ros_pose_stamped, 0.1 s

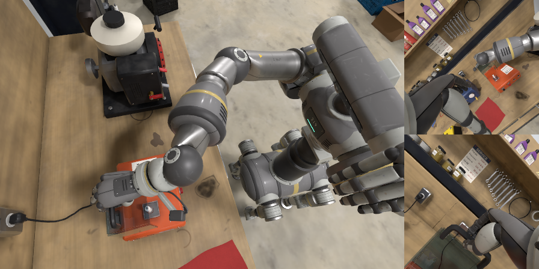R 786 109 362, 45 0 -89, 89 1 45, 3, tips 13 28 104, 17 43 105, 3 44 104, -11 45 102, -24 43 92. L 385 197 573, 0 0 -100, -100 0 0, 81, tips 13 10 103, 18 -89 104, 3 -89 105, -11 -90 102, -24 -88 86. Camera 632 211 837, -15 -42 -90, -97 25 5
right_pose: {position: {x: 0.7863, y: 0.1085, z: 0.3617}, orientation: {x: 0.685, y: 0.691, z: 0.162, w: 0.164}}
right_gripper: {position: 0.0031}
right_thumb: {thumb_x: 0.0126, thumb_y: 0.0277, thumb_z: 0.1044}
right_index: {index_x: 0.0171, index_y: 0.0426, index_z: 0.1051}
right_middle: {middle_x: 0.0032, middle_y: 0.0440, middle_z: 0.1044}
right_ring: {ring_x: -0.0108, ring_y: 0.0449, ring_z: 0.1020}
right_little: {little_x: -0.0236, little_y: 0.0430, little_z: 0.0925}
left_pose: {position: {x: 0.3845, y: 0.1967, z: 0.5735}, orientation: {x: 0.707, y: -0.707, z: 0.001, w: 0.000}}
left_gripper: {position: 0.0806}
left_thumb: {thumb_x: 0.0126, thumb_y: 0.0103, thumb_z: 0.1033}
left_index: {index_x: 0.0178, index_y: -0.0890, index_z: 0.1043}
left_middle: {middle_x: 0.0033, middle_y: -0.0895, middle_z: 0.1053}
left_ring: {ring_x: -0.0106, ring_y: -0.0901, ring_z: 0.1021}
left_little: {little_x: -0.0236, little_y: -0.0879, little_z: 0.0857}

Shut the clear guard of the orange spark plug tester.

right_pose: {position: {x: 0.7439, y: 0.1079, z: 0.3488}, orientation: {x: 0.682, y: 0.687, z: 0.179, w: 0.177}}
right_gripper: {position: 0.0000}
right_thumb: {thumb_x: 0.0145, thumb_y: 0.0459, thumb_z: 0.0975}
right_index: {index_x: 0.0169, index_y: 0.0336, index_z: 0.1015}
right_middle: {middle_x: 0.0033, middle_y: 0.0411, middle_z: 0.1029}
right_ring: {ring_x: -0.0102, ring_y: 0.0426, ring_z: 0.1011}
right_little: {little_x: -0.0227, little_y: 0.0406, little_z: 0.0914}
left_pose: {position: {x: 0.3844, y: 0.1966, z: 0.5735}, orientation: {x: 0.707, y: -0.707, z: 0.000, w: 0.000}}
